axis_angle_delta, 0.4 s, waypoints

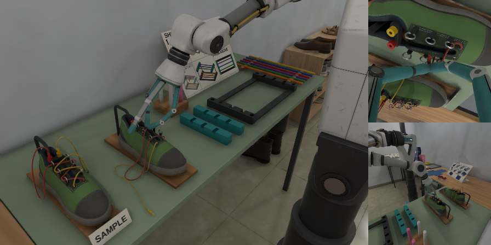R 510 -27 942, 18 44 -88, -96 28 -5, 70, tips 0 -5 198, 5 1 199, -99 57 192. Camera -10 487 1419, 51 -67 -54, -80 -61 1

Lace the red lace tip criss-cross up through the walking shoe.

position: 0.3 -0.8 -1.5; rotation: 0.76 -0.49 -0.43 1.3; gripper: 6.8; thumb: 0.0 0.5 -0.2; index: -0.6 -0.8 -0.4; middle: 0.0 0.0 0.0
